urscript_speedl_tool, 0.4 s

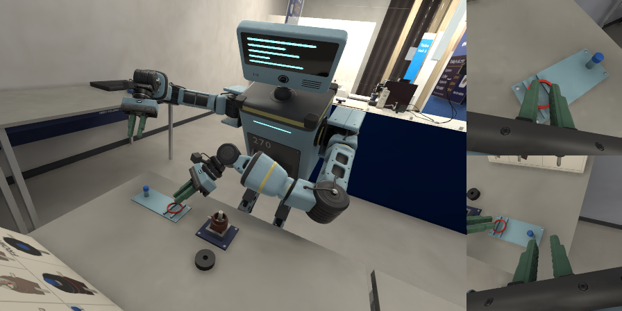R -297 288 663, 3 74 -67, -100 1 -4, 19. L -118 431 529, -70 66 -27, -36 0 93, 15. Base. Camera 486, 6 44 89, 99 -13 0

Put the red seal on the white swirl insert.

speedl(in_tool([0.000, 0.000, 0.000, 0.00, 0.00, 0.00]), a=5) # right
rq_move(212) # right
speedl(in_tool([-0.034, 0.002, 0.049, 0.00, 0.00, 0.00]), a=5) # left
rq_move(219) # left
set_base([0.000, 0.000, 0.000])
